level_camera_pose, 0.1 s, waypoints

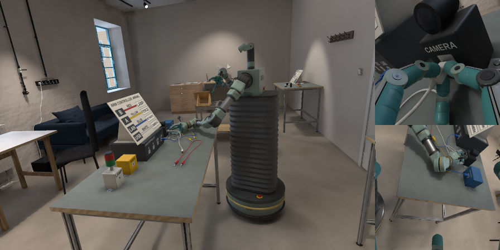R 251 206 2072, -44 49 -75, -87 -1 50, 142, tips 0 -82 147, 71 41 147, -71 41 147. L -186 498 1679, -89 6 -46, -45 5 89, 10, tips 0 18 148, 9 1 144, -13 2 144. Base. Camera 546, -2 27 96, 100 9 0
R563552768456549425413499550142t500500500i500500500m500500500 L454625670411506454455505589010t500500500i500500500m500500500 B500500500

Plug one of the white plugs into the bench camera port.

L453624669411506455455505589009t500479488i477508484m527507483
